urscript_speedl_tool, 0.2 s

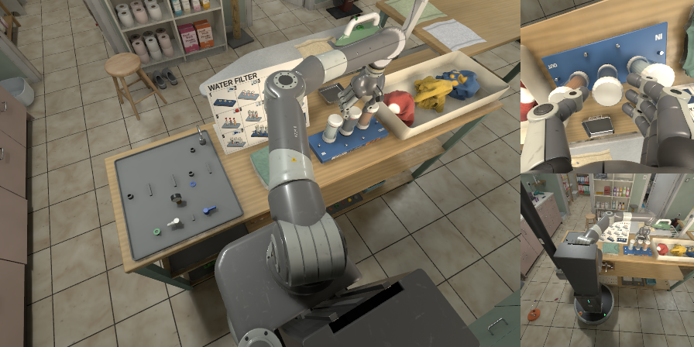R 387 725 720, 0 100 0, -99 0 -14, 64, tips 0 -44 176, 30 41 178, 0 43 178, -30 41 178. Base. Head -26 60. Camera 894, 0 87 50, 100 0 0

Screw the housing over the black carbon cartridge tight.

speedl(in_tool([-0.001, 0.000, -0.054, 0.00, 0.00, -0.71]), a=5)
rq_move(149)
set_thumb([0.000, 0.000, 0.000])
set_index([0.000, 0.000, 0.000])
set_middle([0.000, 0.000, 0.000])
set_ring([0.000, 0.006, -0.001])
set_base([0.000, 0.000, 0.00])
set_head([0.00, 0.00])
